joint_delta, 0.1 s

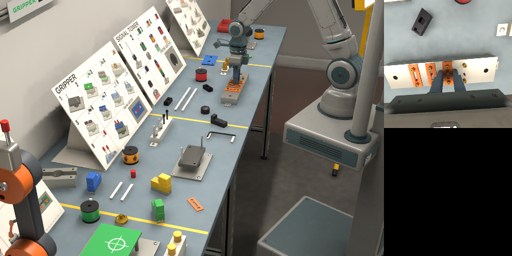R joints -5 23 5 118 -4 38 -11, 486 67 40, 0 -1 -100, 40 -92 1, 21. Torso joints 480. Base. Camera -568 1623 899, 55 -66 -50, -77 -64 0

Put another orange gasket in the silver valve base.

R500500500500500500501514
